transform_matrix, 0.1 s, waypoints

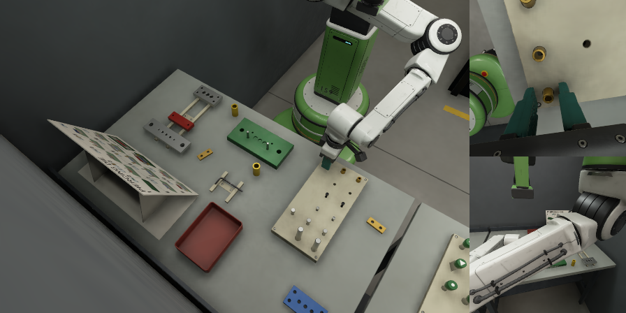R 552 252 41, 0 0 -100, 100 0 0, 32. Base. Camera 1155 396 993, -38 -37 -85, -62 79 -6
matrix: -0.004 1.000 -0.002 0.552 1.000 0.004 -0.004 0.252 -0.004 -0.002 -1.000 0.041; gripper: 0.032
base: 0.000 0.000 0.000

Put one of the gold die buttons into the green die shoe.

matrix: -0.008 1.000 0.000 0.552 1.000 0.008 0.000 0.252 0.000 0.000 -1.000 0.041; gripper: 0.000
